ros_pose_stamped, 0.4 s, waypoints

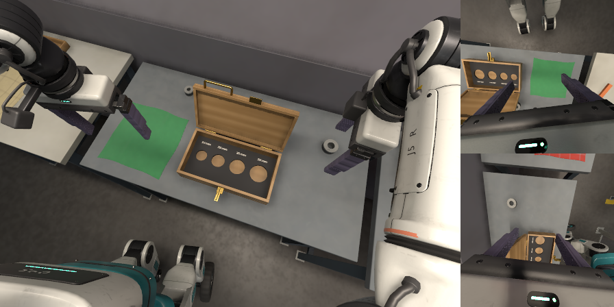R 438 -539 289, 1 0 -100, -96 29 -1, 100. L 438 -39 283, 0 0 -100, 0 100 0, 128. Base. Camera 234 -329 725, 36 5 -93, 10 -100 -1
right_pose: {position: {x: 0.4385, y: -0.5389, z: 0.2889}, orientation: {x: -0.595, y: 0.804, z: -0.003, w: 0.002}}
right_gripper: {position: 0.1000}
left_pose: {position: {x: 0.4377, y: -0.0386, z: 0.2833}, orientation: {x: -0.001, y: 1.000, z: -0.001, w: 0.002}}
left_gripper: {position: 0.1280}
base: {forward: 0.0000, left: 0.0000, turn_left: 0.000}

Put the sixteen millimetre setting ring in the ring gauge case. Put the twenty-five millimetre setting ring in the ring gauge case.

right_pose: {position: {x: 0.4382, y: -0.5406, z: 0.2878}, orientation: {x: -0.595, y: 0.804, z: -0.001, w: 0.002}}
left_pose: {position: {x: 0.4388, y: -0.0394, z: 0.2824}, orientation: {x: -0.001, y: 1.000, z: 0.000, w: 0.001}}
base: {forward: 0.0990, left: -0.0073, turn_left: -0.158}
